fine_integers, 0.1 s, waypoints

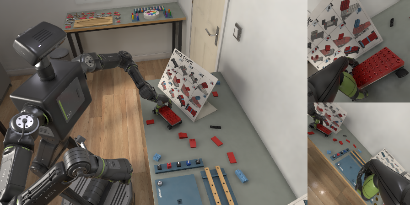R 444 -266 322, 0 0 -100, 77 64 0, 0, tips 17 41 106, 20 50 107, 6 44 64, -10 43 57, -22 42 52. L 415 370 43, 1 -1 -100, -60 -80 0, 73, tips 15 -2 124, 23 -92 125, 7 -89 125, -10 -40 66, -22 -39 59. Base. Camera 707 -621 1061, -25 69 -68, 96 29 -5
44380,-26572,32246,13276,28470,68,0,1663,4126,10614,1958,5025,10745,638,4433,6382,-1020,4282,5697,-2170,4179,5168,41460,36981,4328,29700,-9979,155,7267,1518,-249,12416,2339,-9154,12545,663,-8878,12489,-955,-4033,6636,-2150,-3940,5945,0,0,0

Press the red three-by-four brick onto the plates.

44428,-26544,32228,13277,28473,88,13,2061,6118,9116,2346,3218,9243,635,4434,6394,-1052,4309,5670,-2189,4175,5177,41426,36959,4330,29778,-9966,57,7098,1520,381,12459,1995,-9829,12585,519,-6575,11401,-960,-4033,6705,-2159,-3944,5877,-12,-10,-8
